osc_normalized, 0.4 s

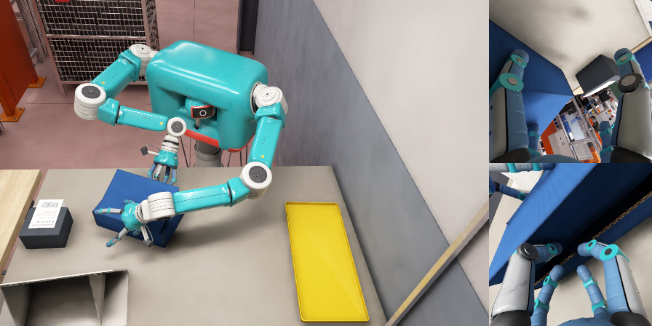R 393 25 85, 72 10 -69, -68 -10 -73, 31, tips 0 -23 124, 21 0 123, 0 21 123, -21 0 123. L 591 9 98, 14 -73 -67, 94 30 -14, 126, tips 0 73 123, 70 0 124, 0 -76 122, -72 0 124. Base. Camera 1076 605 1061, -67 -26 -70, -43 90 7

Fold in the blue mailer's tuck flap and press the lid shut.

[-0.021, -0.003, -0.030, -0.002, 0.047, -0.009, 0.45, 0.000, 0.008, -0.002, 0.000, 0.000, 0.000, 0.000, 0.000, 0.000, 0.000, 0.000, 0.000, -0.001, 0.001, -0.017, 0.000, 0.000, 0.000, -0.90, 0.000, 0.000, 0.000, 0.016, 0.000, -0.007, 0.000, 0.018, 0.006, 0.000, 0.000, 0.000, 0.000, 0.000, 0.000]
